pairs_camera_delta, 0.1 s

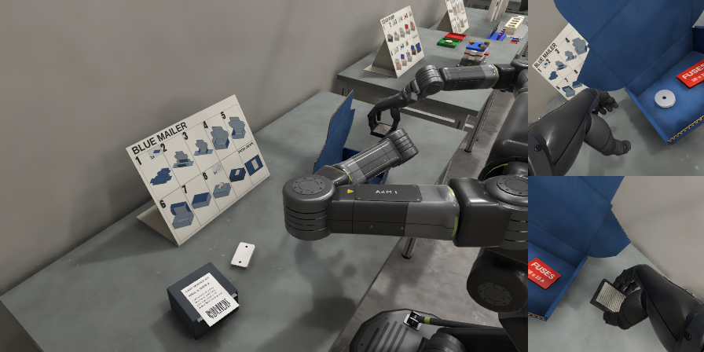R 412 -165 1282, -1 80 60, -84 -33 44, 49, tips 15 14 125, 21 78 125, 4 78 126, -12 78 121, -28 74 109. L 227 50 1013, 0 80 60, 82 34 -45, 69, tips 15 -5 124, 21 -89 125, 4 -89 125, -13 -89 122, -28 -91 109. Base. Camera 1550, 1 -80 -60

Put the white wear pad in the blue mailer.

R: position x=-17 y=+16 z=-19 rotation rx=+0.0 ry=-1.2 rz=-0.8 grip=-15 thumb thumb_x=+1 thumb_y=+22 thumb_z=-3 index index_x=+0 index_y=-13 index_z=-2 middle middle_x=+0 middle_y=-5 middle_z=-1 ring ring_x=+0 ring_y=-3 ring_z=+0 little little_x=+0 little_y=+0 little_z=+0 | L: position x=-25 y=+19 z=-24 rotation rx=+0.0 ry=-1.5 rz=-1.0 grip=+1 thumb thumb_x=+0 thumb_y=+0 thumb_z=+0 index index_x=+0 index_y=+0 index_z=+0 middle middle_x=+0 middle_y=+0 middle_z=+0 ring ring_x=+0 ring_y=+0 ring_z=+0 little little_x=+0 little_y=+0 little_z=+0 | base forward=+0 left=+0 turn_left=+0.0
